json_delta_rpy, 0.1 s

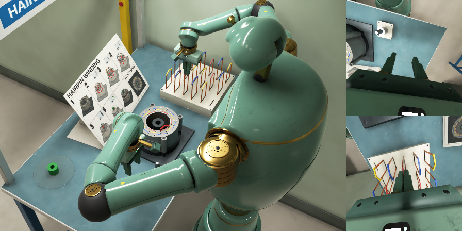R 415 -346 175, 1 0 -100, 100 1 1, 2. L 329 207 221, -1 0 -100, 0 100 0, 44. Base. Camera -148 823 1334, 31 -59 -74, -87 -49 2

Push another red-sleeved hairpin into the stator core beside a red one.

{"right": {"position": {"x": 0.5, "y": -0.5, "z": 23.1}, "rotation": {"roll": 0.2, "pitch": 0.4, "yaw": 1.0}, "grip": 0.00}}
